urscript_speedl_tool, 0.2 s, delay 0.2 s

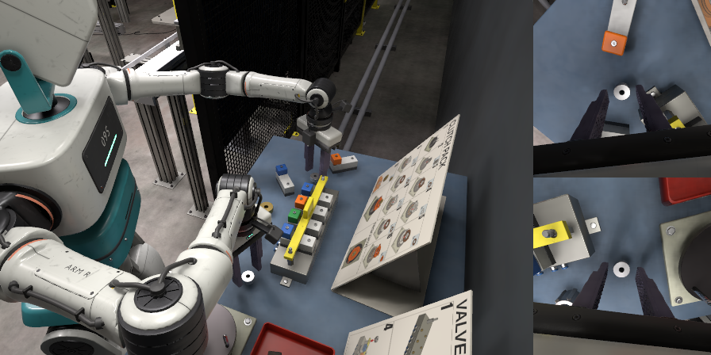R -75 717 469, 0 100 -1, -71 -1 -70, 48. L 115 716 807, 0 100 0, 60 1 -80, 48. Base. Camera 1606, -3 67 74, 100 4 0

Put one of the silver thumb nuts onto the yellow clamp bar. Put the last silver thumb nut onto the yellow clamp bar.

speedl(in_tool([0.002, -0.001, 0.020, -0.01, 0.00, 0.01]), a=5) # right
rq_move(238) # right
speedl(in_tool([0.002, -0.003, 0.022, -0.06, 0.00, 0.00]), a=5) # left
rq_move(240) # left
set_base([0.000, 0.000, 0.00])
